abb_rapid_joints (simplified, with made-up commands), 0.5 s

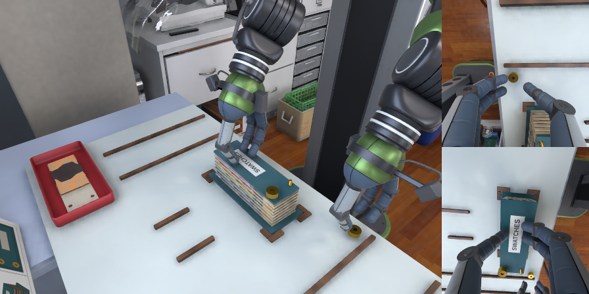R joints -46 15 59 -33 -44 -126, 462 117 98, 0 0 -100, -98 -18 0, 20, tips 0 -19 146, 12 18 147, -12 17 146. L joints 23 -12 83 28 -40 134, 394 322 61, -2 0 -100, 99 -10 -2, 26, tips 0 22 146, 12 -21 147, -12 -21 147. Torso joints 815. Base. Camera 749 465 446, -46 -66 -60, -81 59 -3
T_ROB_R: MoveAbsJ [-46.3,14.6,59.2,-32.9,-44.3,-126.2], v10, fine, tool0;
T_ROB_R: g_MoveTo 20.1;
T_ROB_R: Set_thumb [0.0,-19.4,145.6];
T_ROB_R: Set_index [11.5,18.2,146.9];
T_ROB_R: Set_middle [-11.5,17.3,146.2];
T_ROB_L: MoveAbsJ [23.4,-12.3,83.4,28.5,-39.7,133.7], v10, fine, tool0;
T_ROB_L: g_MoveTo 25.9;
T_ROB_L: Set_thumb [0.0,22.0,145.8];
T_ROB_L: Set_index [11.5,-20.8,146.6];
T_ROB_L: Set_middle [-11.5,-21.2,147.0];
Set_torso [814.9];
Set_base [0.0,0.0,0.0];

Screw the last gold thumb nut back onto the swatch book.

T_ROB_R: g_MoveTo 20.0;
T_ROB_R: Set_thumb [0.0,-18.8,145.9];
T_ROB_R: Set_index [11.5,18.5,146.2];
T_ROB_R: Set_middle [-11.5,17.4,146.5];
T_ROB_L: MoveAbsJ [24.1,-11.2,86.6,36.2,-54.3,113.5], v80, fine, tool0;
T_ROB_L: g_MoveTo 25.6;
T_ROB_L: Set_thumb [0.0,21.7,145.7];
T_ROB_L: Set_index [11.5,-21.4,146.5];
T_ROB_L: Set_middle [-11.5,-21.3,146.9];
Set_base [-0.1,0.0,0.0];
